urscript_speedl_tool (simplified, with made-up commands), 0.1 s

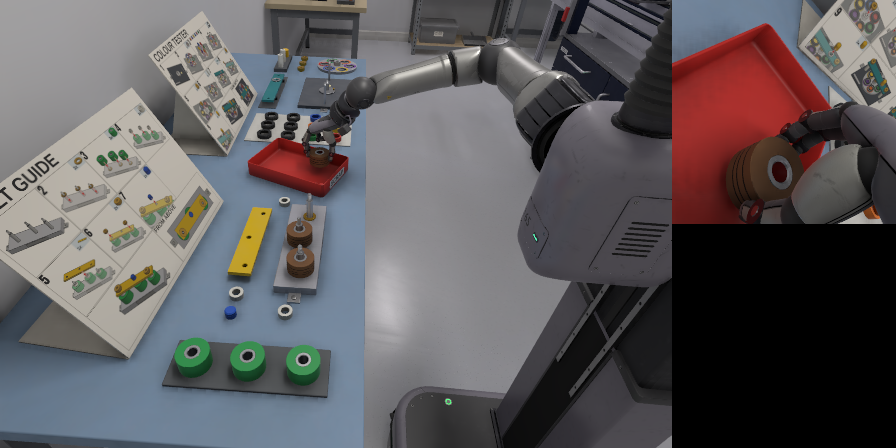R -26 543 923, 0 100 0, -91 0 42, 44, tips 13 11 104, 20 68 105, 5 68 105, -8 36 47. Base. Camera 1396, 2 64 77, 100 -3 0

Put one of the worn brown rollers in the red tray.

speedl(in_tool([-0.002, 0.003, 0.051, 0.01, 0.01, 0.03]), a=5)
rq_move(161)
set_thumb([0.000, 0.000, 0.000])
set_index([0.000, 0.000, 0.000])
set_middle([0.000, 0.000, 0.000])
set_ring([0.000, 0.000, 0.000])
set_base([0.000, 0.000, 0.00])
